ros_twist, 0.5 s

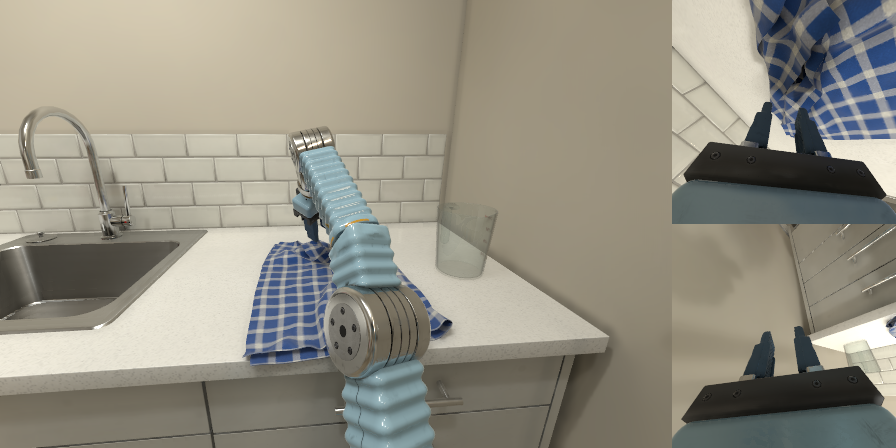R 306 139 990, 37 53 -76, -82 58 0, 30. L -1 745 992, 6 53 -85, -70 -58 -41, 34. Camera -21 95 1204, 9 95 -29, 100 -9 0

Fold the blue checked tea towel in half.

right_twist: {linear: {x: -0.001, y: 0.000, z: 0.000}, angular: {x: 0.00, y: 0.00, z: 0.00}}
right_gripper: {position: 0.030}
left_twist: {linear: {x: -0.070, y: 0.054, z: 0.001}, angular: {x: 0.16, y: -1.02, z: 1.40}}
left_gripper: {position: 0.034}
